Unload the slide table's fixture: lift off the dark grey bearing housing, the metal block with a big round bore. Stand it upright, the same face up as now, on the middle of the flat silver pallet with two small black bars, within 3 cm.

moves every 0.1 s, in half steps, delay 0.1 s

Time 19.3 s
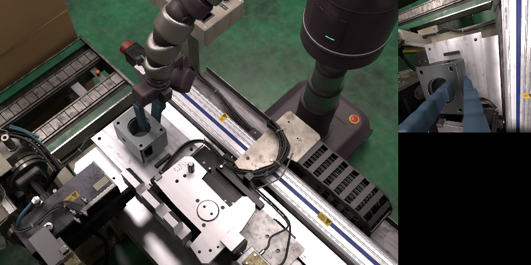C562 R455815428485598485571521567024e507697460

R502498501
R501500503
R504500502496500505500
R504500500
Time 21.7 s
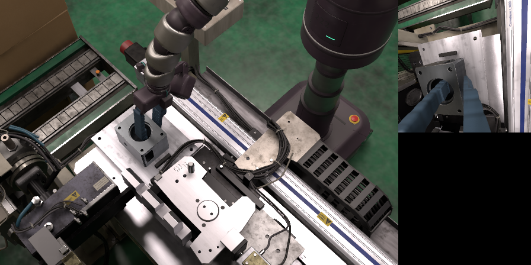C562 R456821428485598486571520568043e506702458

R507468505
R506462502
R504454500
R505448498
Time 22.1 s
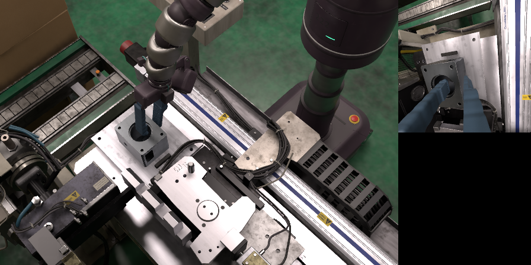C562 R457814429485598486571521568043e507695460

R504446500
R502446505
R505444509
R512440513
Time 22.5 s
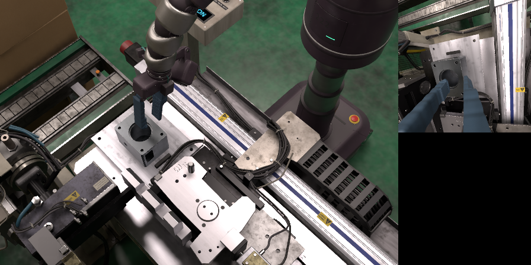C562 R457805429485598486571521568043e508688461

R519440521
R528442527
R530442527
R530448527
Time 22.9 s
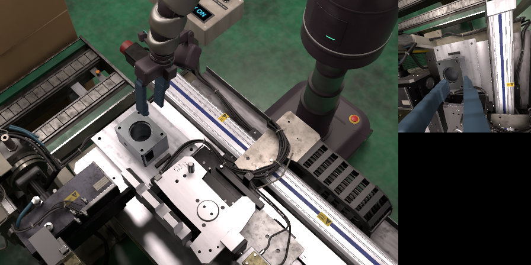C562 R460792433484598486571522567043e512675466

R525456523
R519468517
R513478510
R509488504
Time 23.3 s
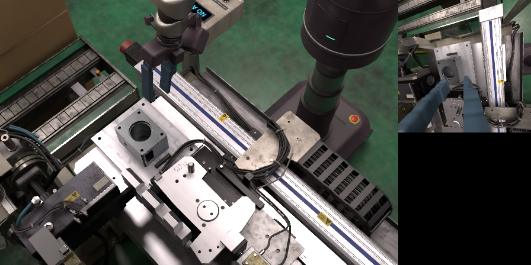C562 R466783438484598486571521567043e516665472

hold
hold
hold
hold
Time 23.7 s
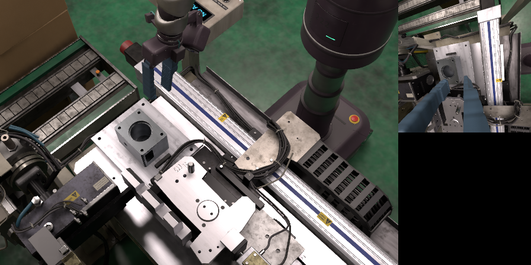C562 R466782438485598486571520568043e516665471

hold
R504498502
hold
hold
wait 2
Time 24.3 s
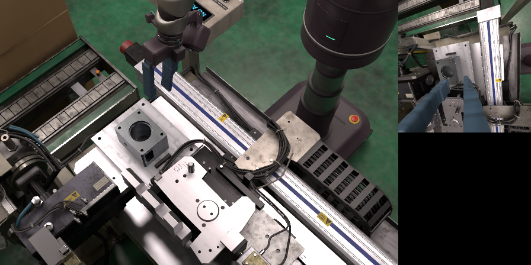C562 R466782438485598486571520568043e516665471

hold
hold
hold
hold
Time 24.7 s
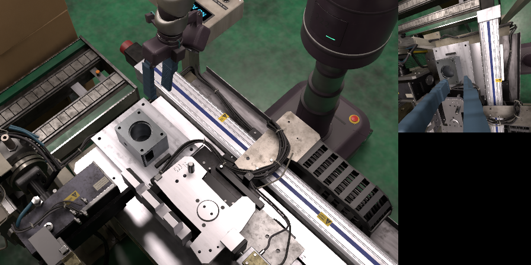C562 R466782438485598486571520568043e516665471

hold
hold
hold
hold
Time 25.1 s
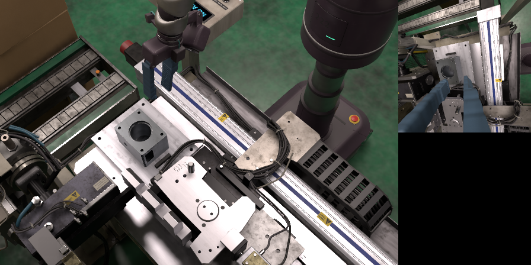C562 R466782438485598486571520568043e516665471

done
